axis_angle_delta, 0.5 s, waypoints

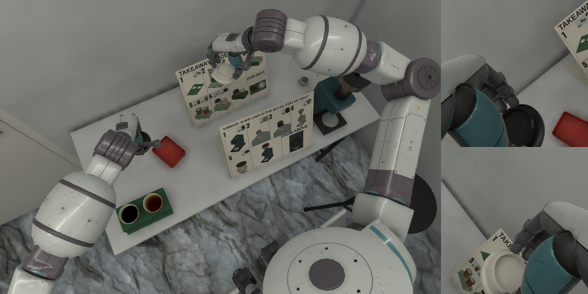R 757 -197 1243, -1 0 -100, 94 34 -1, 63, tips 21 17 153, 30 100 155, 5 101 155. L 732 170 1152, 0 0 -100, -97 26 0, 63, tips 21 -17 153, 30 -99 155, 6 -102 155. Base. Camera 293 140 2030, 28 -20 -94, -55 -84 1

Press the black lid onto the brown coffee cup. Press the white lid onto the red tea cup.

right position: 0.0 -0.2 0.0; rotation: -0.11 -0.14 0.98 0.7; gripper: 4.9; thumb: 0.1 1.0 -0.1; index: 0.0 -0.4 0.0; middle: 0.0 -0.7 -0.1
left position: 0.0 -0.2 0.0; rotation: -0.33 0.00 0.94 0.3; gripper: 4.9; thumb: 0.0 -0.9 -0.1; index: 0.0 0.3 -0.1; middle: 0.0 0.6 -0.1
base: -2.5 4.1 4.3
